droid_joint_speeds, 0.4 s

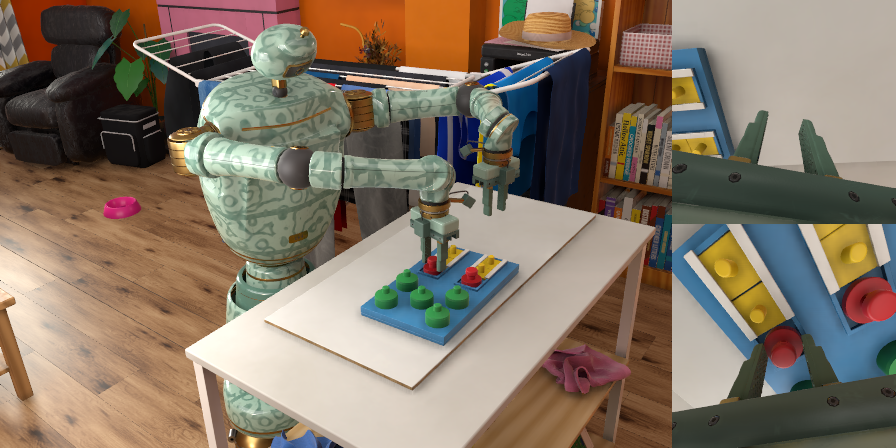R joints 108 -19 -102 39 -110 101 -64, 584 111 56, 0 0 -100, 100 -1 0, 40. L joints 111 60 -91 98 130 -114 75, 541 344 105, 0 0 -100, 0 100 0, 36. Torso joints 187. Base. Camera 1572 -766 786, -76 48 -43, 56 83 -6

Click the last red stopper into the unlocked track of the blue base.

[0.20, 0.25, 0.06, 0.42, 0.04, 0.09, 0.11, 0.64, 0.00, -0.01, 0.00, 0.00, 0.00, 0.00, 0.00, 0.67, 0.000, 0.000, 0.000, 0.000]
